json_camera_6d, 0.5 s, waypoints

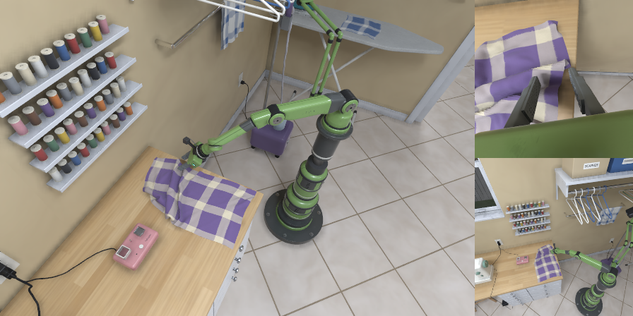R -260 25 1338, -71 35 61, 15 -77 62, 53. Camera 1866, 6 -62 -78
{"arm": {"position": [-0.260, 0.025, 1.338], "rotation": [-0.690, -0.530, -0.493, 0.150, -0.771, 0.619], "gripper": 0.053}}

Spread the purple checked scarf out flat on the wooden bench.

{"arm": {"position": [-0.262, 0.040, 1.356], "rotation": [-0.691, -0.531, -0.490, 0.151, -0.770, 0.620], "gripper": 0.024}}
